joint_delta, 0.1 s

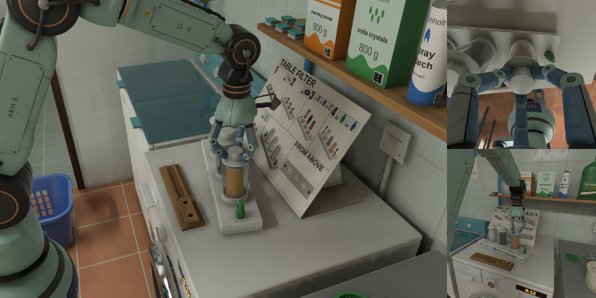R joints 0 10 95 0 64 127, 456 -1 171, 0 1 -100, -60 -80 -1, 32, tips 0 -23 146, 21 11 145, -22 12 145. Torso joints 205. Base. Camera 169 -694 659, 29 79 -54, 94 -35 0

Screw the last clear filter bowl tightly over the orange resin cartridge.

R499500500495501773485t500514494i483491491m514491493 B500500500
